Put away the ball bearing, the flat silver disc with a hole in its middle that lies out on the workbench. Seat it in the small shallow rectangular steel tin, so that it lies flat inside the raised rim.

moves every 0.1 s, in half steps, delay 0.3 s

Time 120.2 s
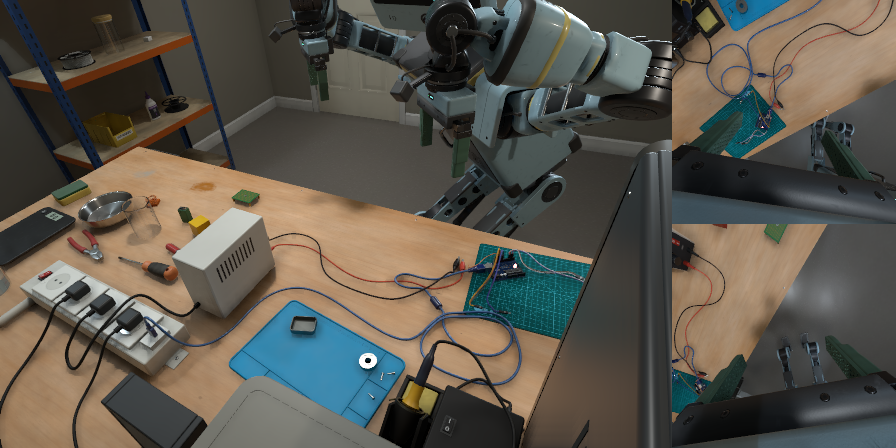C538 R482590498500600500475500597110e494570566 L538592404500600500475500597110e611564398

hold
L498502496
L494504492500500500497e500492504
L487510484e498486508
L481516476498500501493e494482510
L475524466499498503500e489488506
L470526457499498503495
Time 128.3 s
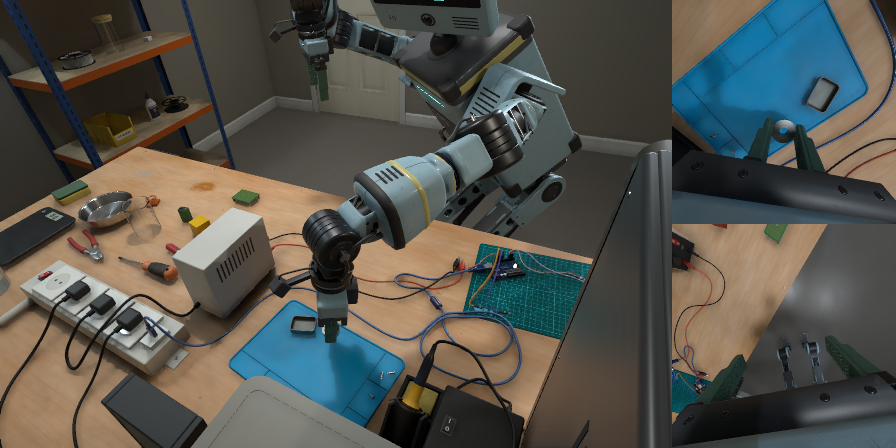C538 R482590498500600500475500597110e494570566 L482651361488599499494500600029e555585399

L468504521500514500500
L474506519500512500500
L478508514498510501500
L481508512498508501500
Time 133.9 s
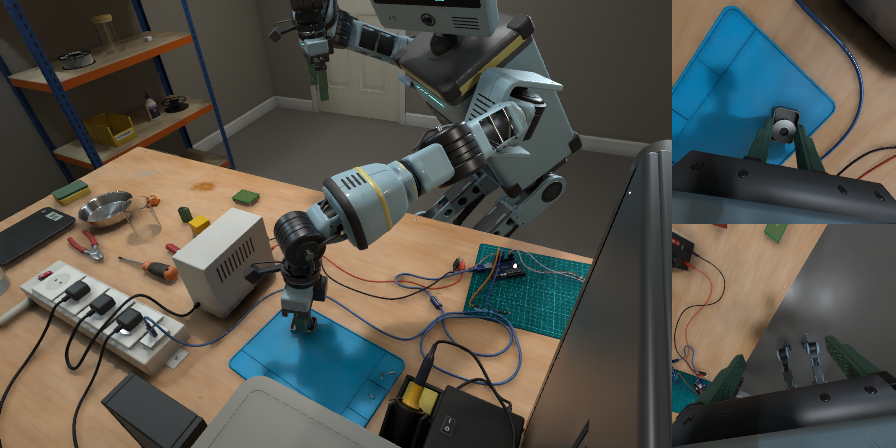C538 R482590498500600500475500597110e494570566 L469658371488599502516500599029e543592406

hold
L500504500
hold
L500500500
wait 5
L500500500500500500514
L500500500500500500504
L500500500500500500509
hold
hold
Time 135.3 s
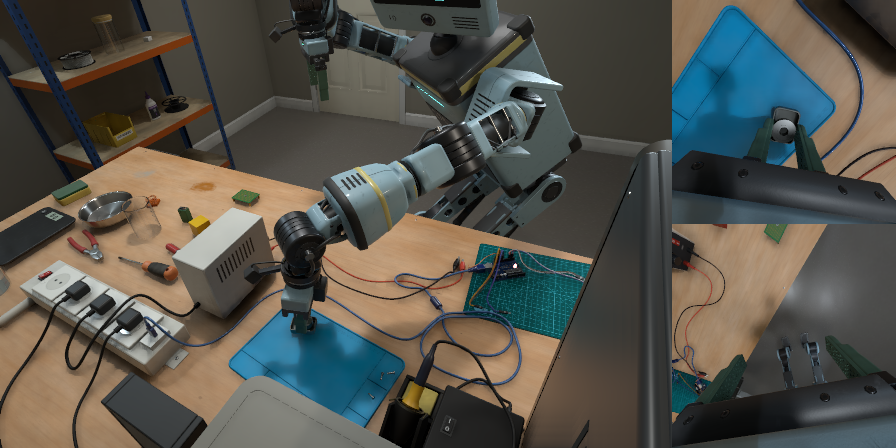C538 R482590498500600500475500597110e494570566 L469658371488599502516500599030e543592406

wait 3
L500496500
L500492500
L499492498
L497492499500500500495
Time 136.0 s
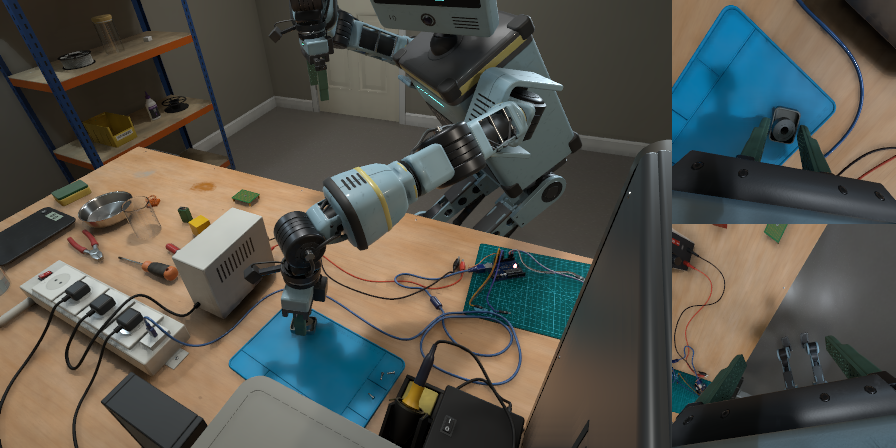C538 R482590498500600500475500597110e494570566 L469658371488599502516500599039e543592406

L497494499
L496496497500500500495
L495500496
L495502498500500500495
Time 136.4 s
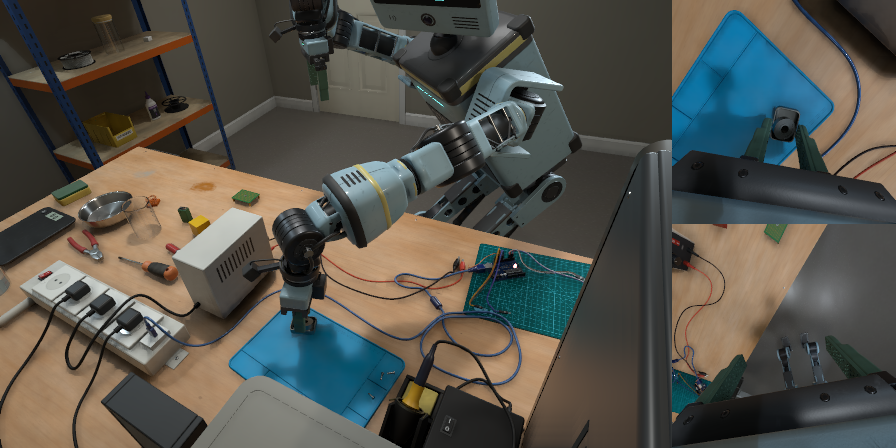C538 R482590498500600500475500597110e494570566 L469656371488599502516500599034e543592406

L495502498
L497502499500500500495
L499502498
L499502498500500500495
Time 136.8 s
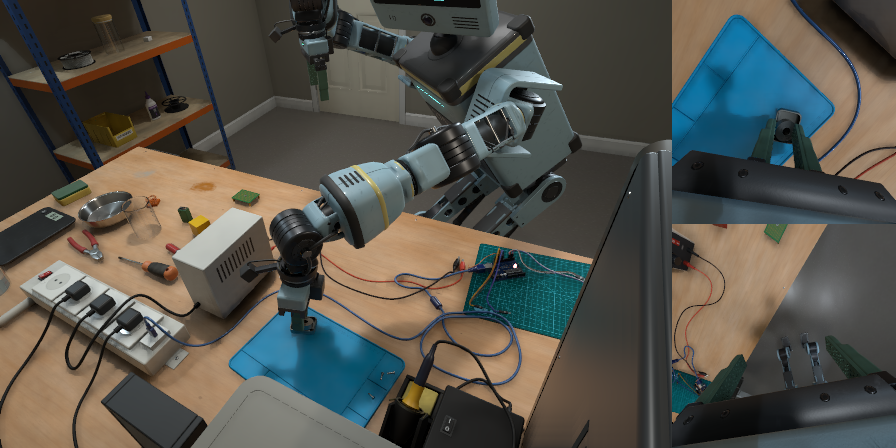C538 R482590498500600500475500597110e494570566 L468656370488599502515500599024e541593407

hold
L500500500500500500496
hold
L500500500500500500497
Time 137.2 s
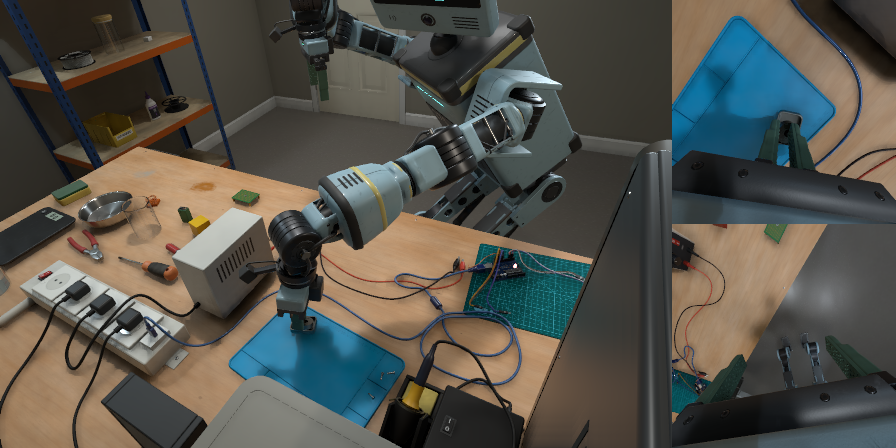C538 R482590498500600500475500597110e494570566 L467657370488599502516500599014e540594408

hold
L501502502500500500497
hold
L500502500
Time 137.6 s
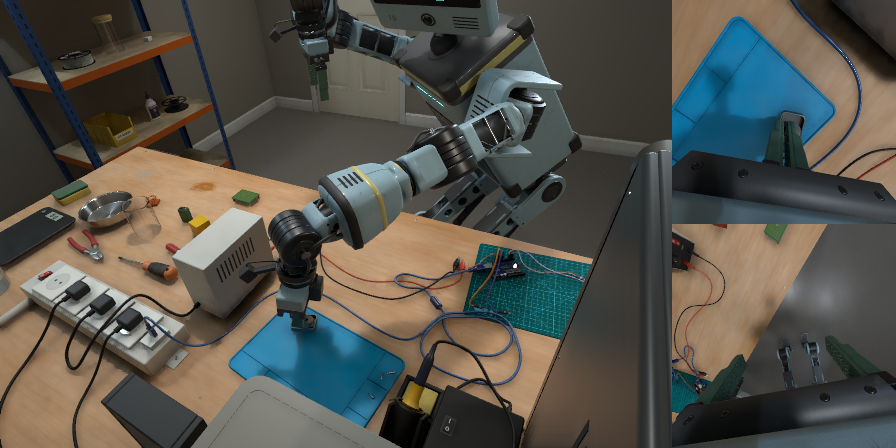C538 R482590498500600500475500597110e494570566 L467656370488599502516500599004e540594408

L500500500
L500498500
L501496502
hold
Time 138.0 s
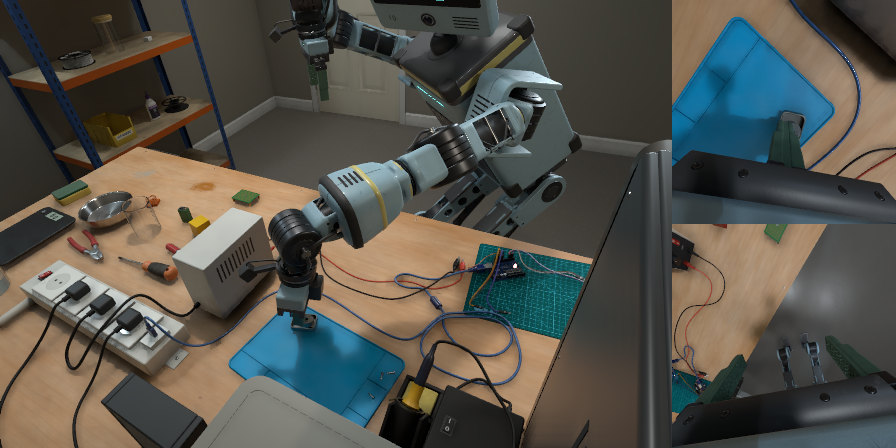C538 R482590498500600500475500597110e494570566 L467656370488599502515500599000e541593408

L500498504e505502493
L501500506
L501502506
L500498504
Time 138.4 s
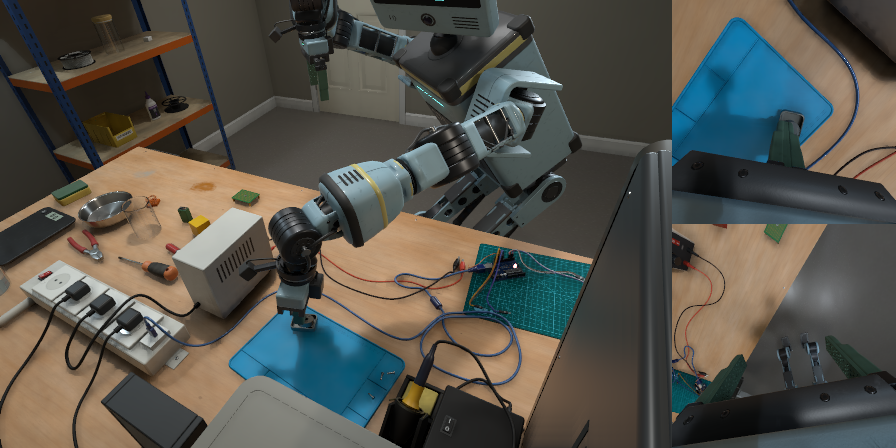C538 R482590498500600500475500597110e494570566 L468655371488599502516500599000e541593408

hold
L500500500
hold
hold
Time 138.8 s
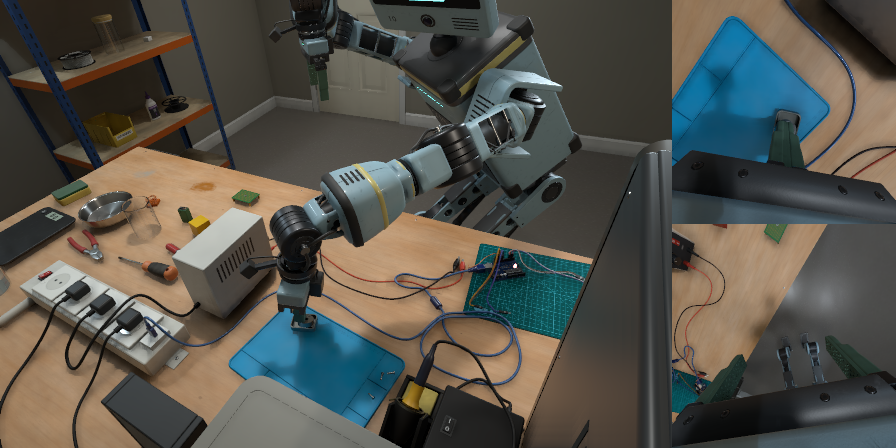C538 R482590498500600500475500597110e494570566 L468656372488599502516500599000e542592406

hold
hold
L500502500
L500504500
L501504502
L501504502
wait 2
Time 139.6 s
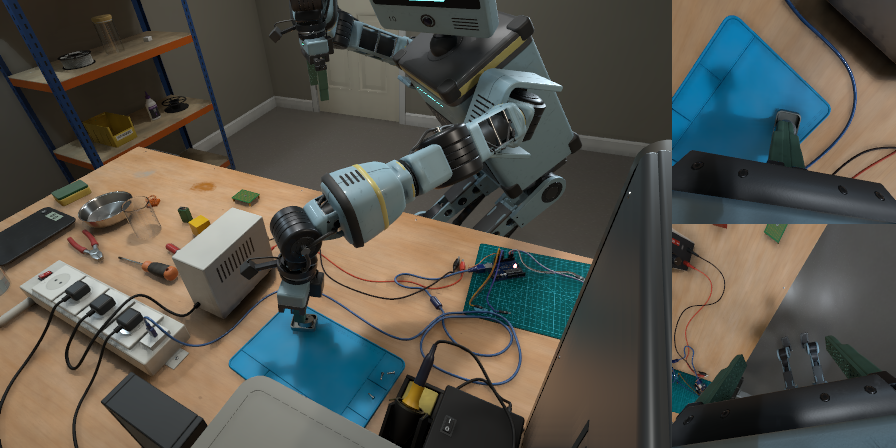C538 R482590498500600500475500597110e494570566 L468656372488599502515500599000e543593406

L501506502
hold
L501508502
hold
L501510502
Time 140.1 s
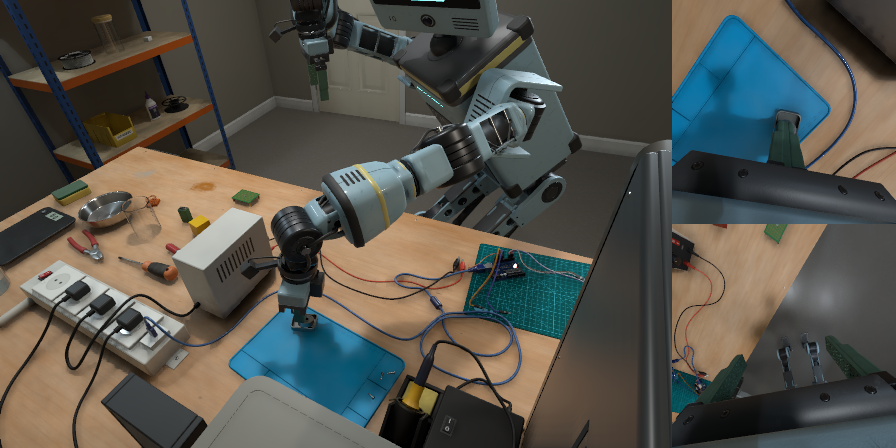C538 R482590498500600500475500597110e494570566 L468656372487599501515501599000e543592406

hold
L501512502
hold
L499514503
hold
L499502498500500500500
L500502500502500499500
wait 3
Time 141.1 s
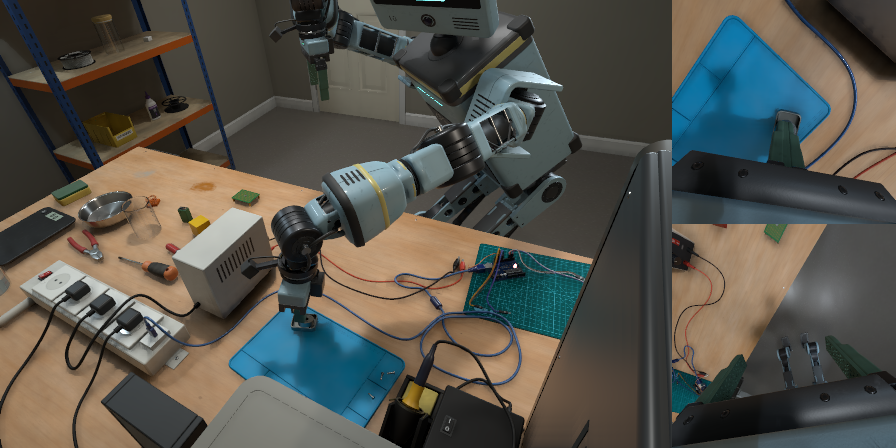C538 R482590498500600500475500597110e494570566 L468656372487599501515501599000e543592406

hold
L499498503
L499494503
hold
L500496500500496500500
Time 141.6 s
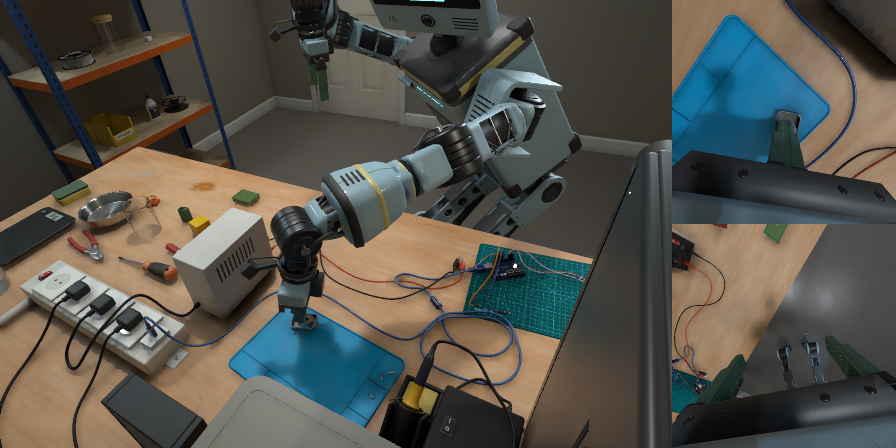C538 R482590498500600500475500597110e494570566 L468656372487599502515500599000e543592406

L500498500500492500500
L500498500500488500500
L502498499499484498500
L502498499501480497540
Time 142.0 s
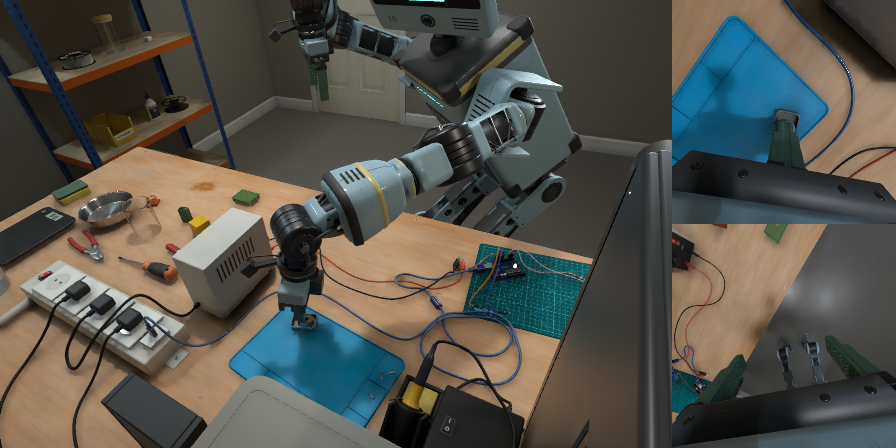C538 R482590498500600500475500597110e494570566 L468655372488599501513500599000e543592406

L501500502502478499540
L503500501500474500540
L502498499500472500500
L502498499500470500500
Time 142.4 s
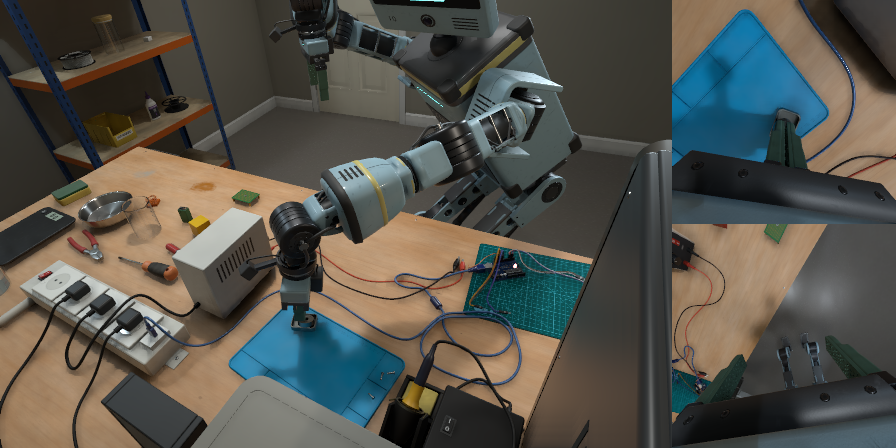C538 R482590498500600500475500597110e494570566 L468655372488599500502500600002e543591406

L502500499499468498500
L503500501501466497500
L501500502502464499500
L500500500500462500500e501504497
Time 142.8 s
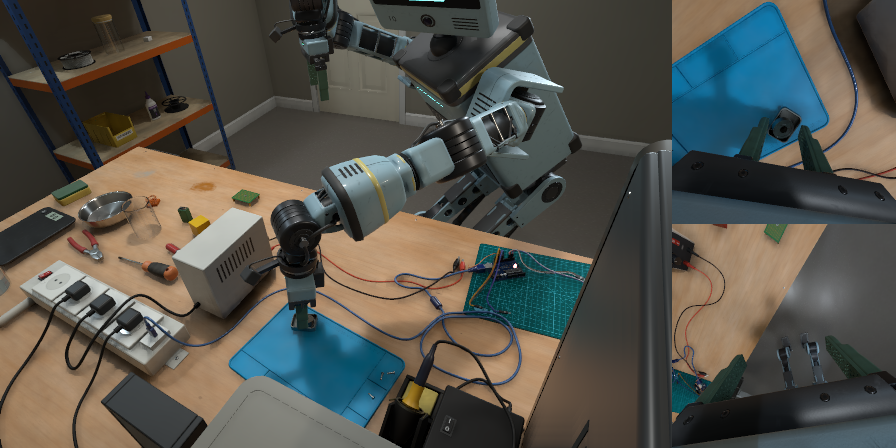C538 R482590498500600500475500597110e494570566 L468655372489599497478500598042e544590406

L500500500499462498500
L502502499501462497500
L503502501502462499500
L503502501502462499500
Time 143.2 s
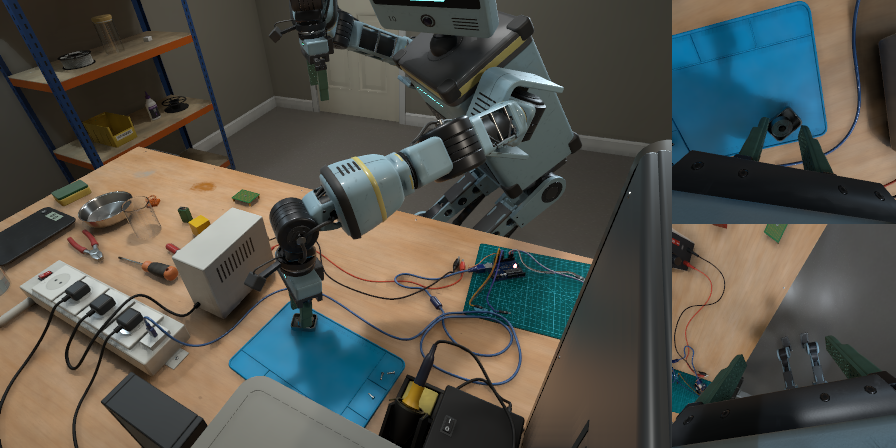C538 R482590498500600500475500597110e494570566 L469654372491599495456500590042e543589406

L502500499500462500500
L500502500500464500500
L500502500502466499500
L503502501502466499500
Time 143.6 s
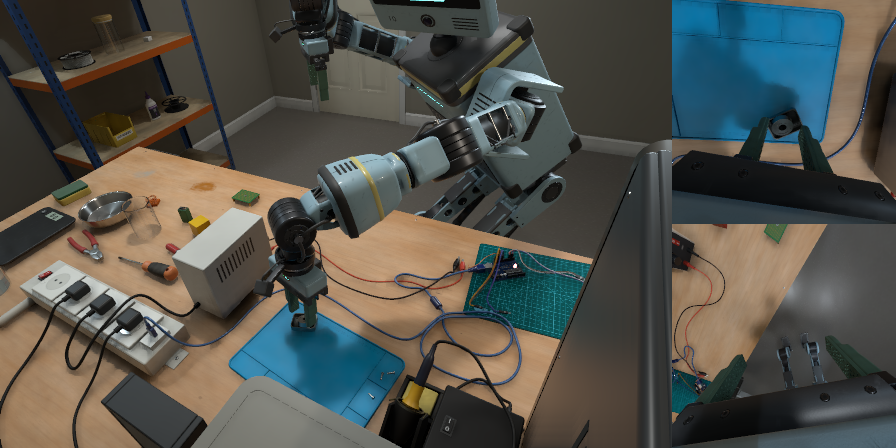C538 R482590498500600500475500597110e494570566 L469655372494600494429500570042e542589407

L502502499502466499500
L502502499500468500500
L500502500500472500500
L500500500500474500500
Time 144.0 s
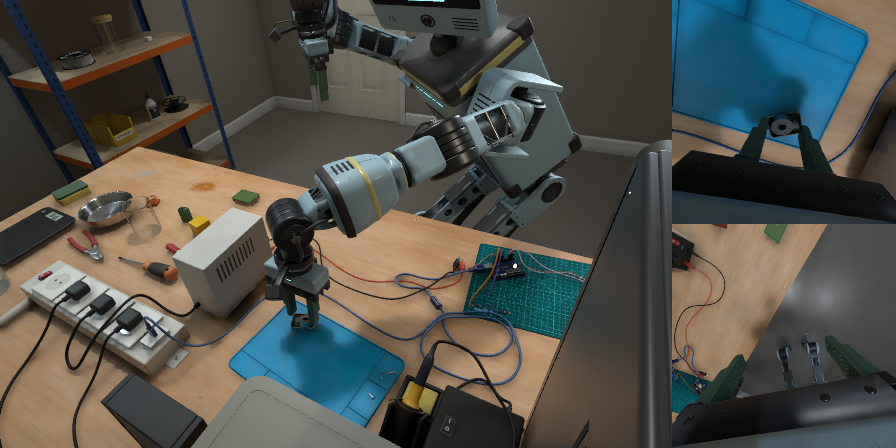C538 R482591498500600500475500597110e494570566 L469655372496600493415500552042e541590408

L503500501502476499500
L502500499502480499500
L500502500500484500500
L500502500500486500500
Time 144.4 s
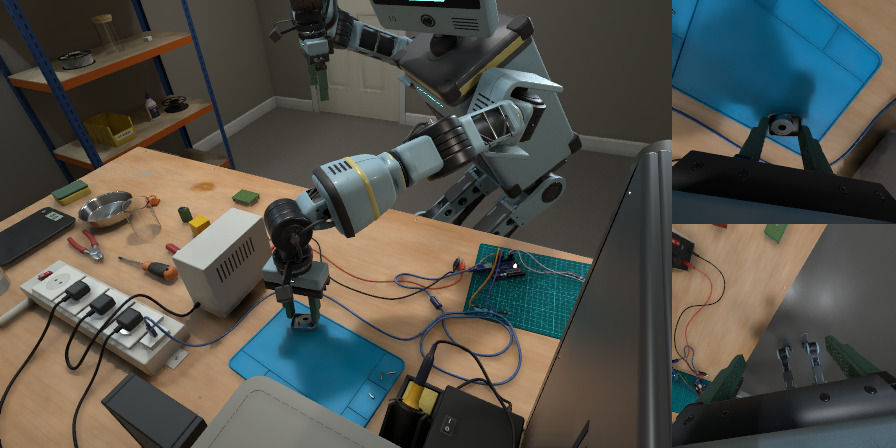C538 R482590498500600500475500597110e494570566 L470656372498600493404500529042e540590409

L502500499500490500500
L502500499500494500500
L500500500
hold
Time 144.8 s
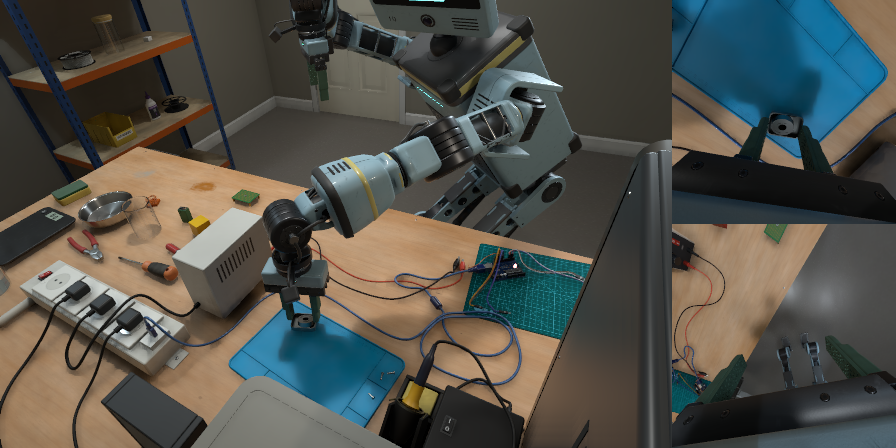C538 R482590498500600500475500597110e494570566 L470656372499600493402500518042e539591410

hold
L500502500500500500496
L501504502
L501506502
L502506499
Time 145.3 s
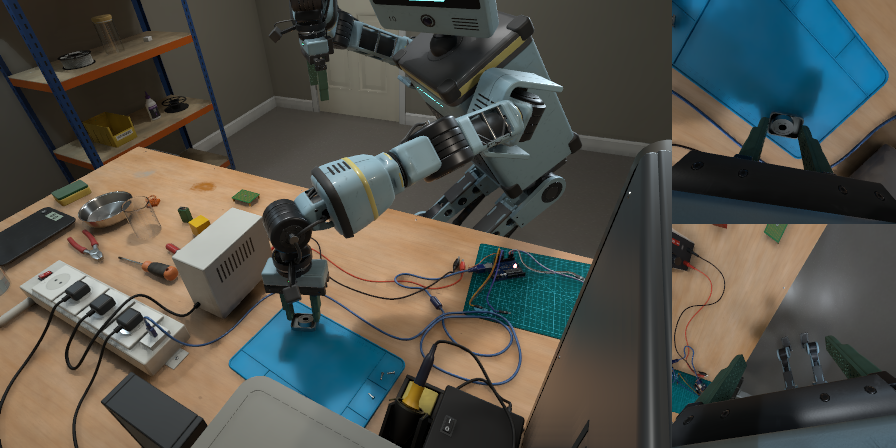C538 R482590498500600500475500597110e494570566 L470656372499600493401500516042e539591410

L503508501
L501506502
L500504500
L500504500
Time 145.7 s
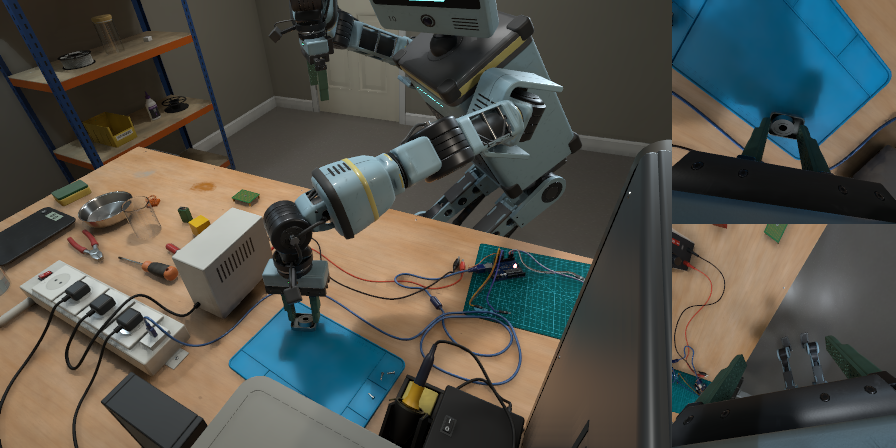C538 R482590498500600500475500597110e494570566 L470657373499600493401500516038e539591410

L500504500
L500504500
hold
hold
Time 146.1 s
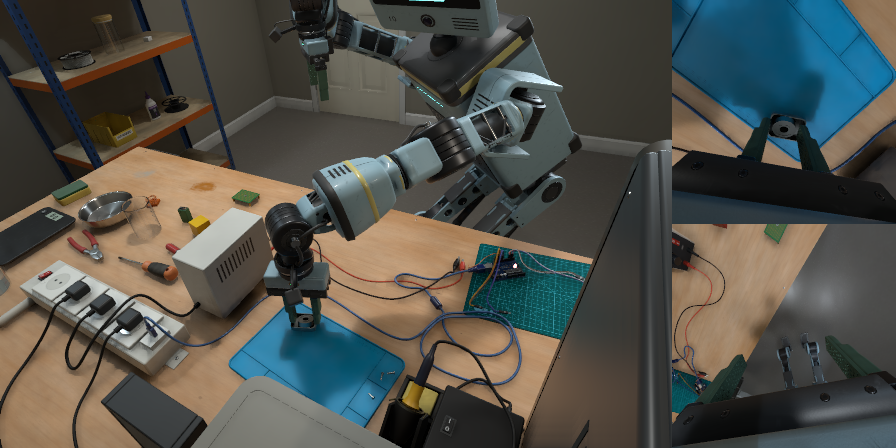C538 R482590498500600500475500597110e494570566 L470658373499600493401500516038e540591409

L500502500
hold
hold
L500504500
hold
L500500500
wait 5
L500500500500500500497
hold
hold
L500500500500500500497
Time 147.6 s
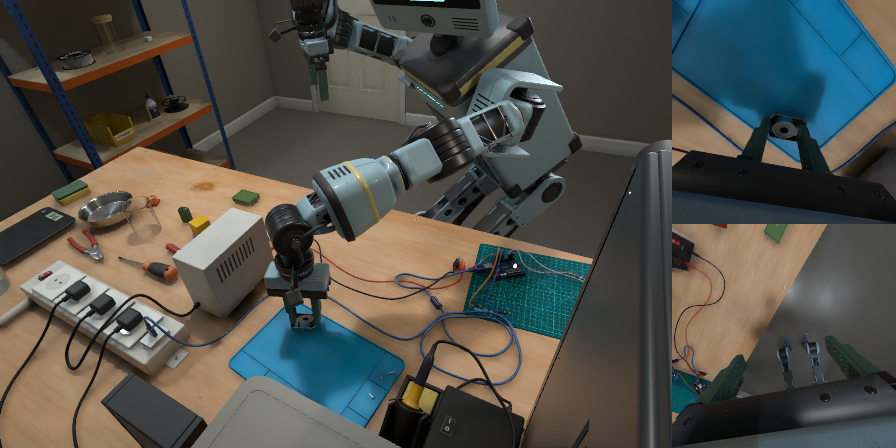C538 R482590498500600500475500597110e494570566 L470658373499600493401500516038e540591409

hold
L500500500500500500497
hold
L500500500500500500497
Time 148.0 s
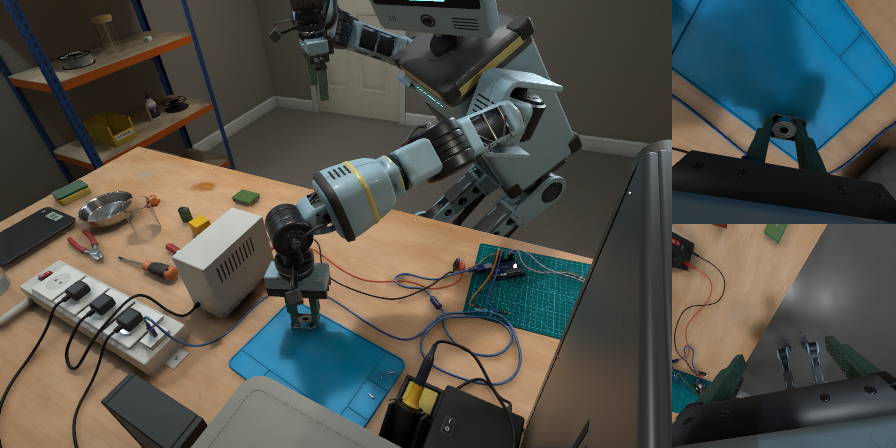C538 R482590498500600500475500597110e494570566 L470658373499600493401500516032e540591409

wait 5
L499498498
L500496500
L500494500e503506494
L500492500e503506494
L501492497e504498500
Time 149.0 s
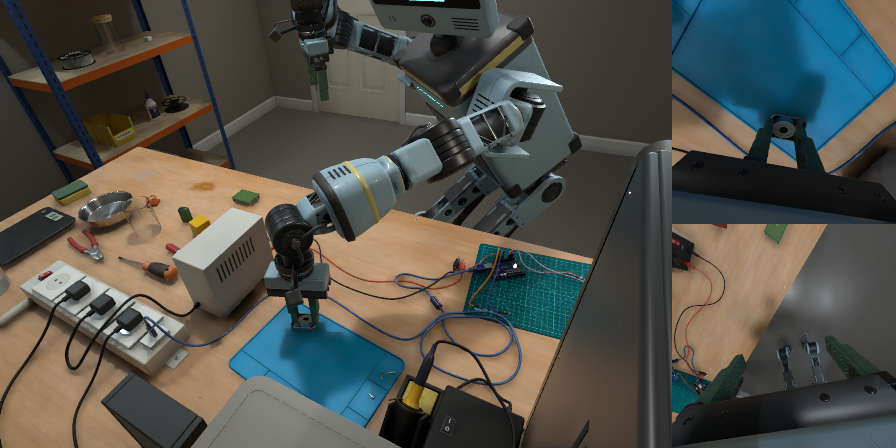C538 R482590498500600500475500597110e494570566 L470658373499600493401500516029e540591409

L499490498
L500490500
L500492500
L500494500
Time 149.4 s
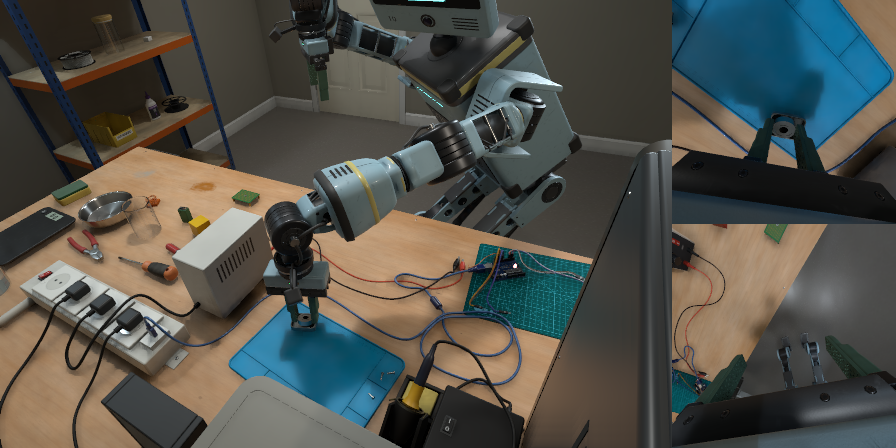C538 R482591498500600500475500597110e494570566 L470657372499600493401500516029e540592409

hold
L498496501
hold
hold
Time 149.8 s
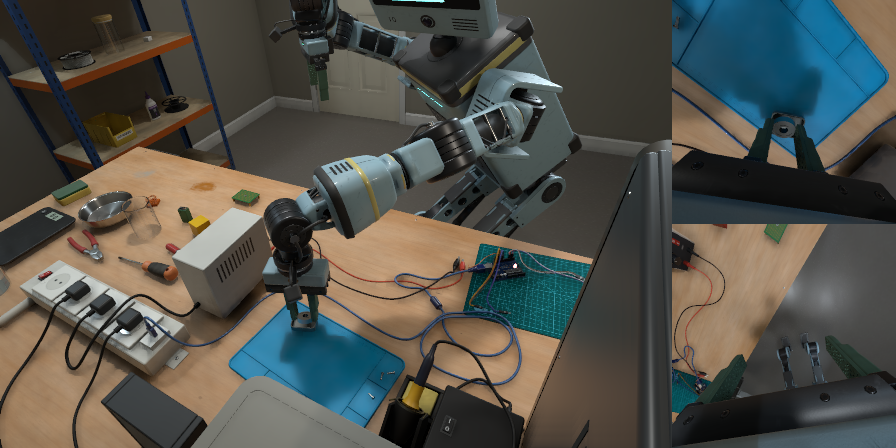C538 R482590498500600500475500597110e494570565 L470655372499600493401500516029e540591409

hold
L500500500500502500500
L500500500500504500500
L500500500500508500500
L500500500500512500500
